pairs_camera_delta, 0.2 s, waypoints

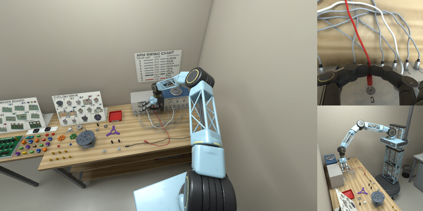R -44 38 1307, -14 69 71, -98 0 -19, 0, tips 0 -14 158, 30 126 155, 0 8 160, -30 126 156. Base. Camera 1074, 0 -70 -71

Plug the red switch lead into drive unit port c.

position x=-1 y=-2 z=+3 rotation rx=+0.0 ry=-0.2 rz=-0.2 thumb thumb_x=+0 thumb_y=+1 thumb_z=+0 index index_x=+0 index_y=+0 index_z=+1 middle middle_x=+0 middle_y=-3 middle_z=-2 ring ring_x=+0 ring_y=+2 ring_z=-2 | base forward=+0 left=+0 turn_left=+0.0
